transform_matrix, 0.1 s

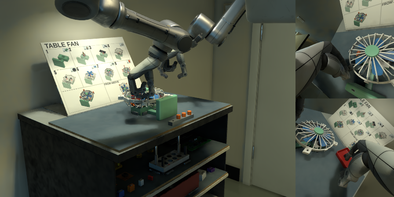R 647 -196 113, 0 1 -100, 79 61 1, 22, tips 15 24 122, 17 78 123, 7 47 80, -11 44 71. L 553 31 84, -4 -12 -99, -60 -79 12, 0, tips 19 -44 122, 20 -56 124, 7 -47 79, -11 -44 70. Camera -245 675 346, 75 -62 -25, -64 -77 -2
right matrix: -0.611 0.791 0.003 0.647 0.791 0.611 0.006 -0.196 0.003 0.006 -1.000 0.113; gripper: 0.022; thumb: 0.015 0.024 0.122; index: 0.017 0.078 0.123; middle: 0.007 0.047 0.080; ring: -0.011 0.044 0.071
left matrix: 0.796 -0.604 -0.038 0.553 -0.604 -0.788 -0.124 0.031 0.045 0.121 -0.992 0.084; gripper: 0.000; thumb: 0.019 -0.044 0.122; index: 0.020 -0.056 0.124; middle: 0.007 -0.047 0.079; ring: -0.011 -0.044 0.070

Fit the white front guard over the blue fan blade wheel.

right gripper: 0.023; middle: 0.007 0.047 0.079
left matrix: 0.785 -0.618 -0.035 0.554 -0.617 -0.777 -0.123 0.031 0.049 0.118 -0.992 0.100; gripper: 0.010; thumb: 0.016 -0.027 0.122; index: 0.017 -0.074 0.124; ring: -0.011 -0.044 0.071
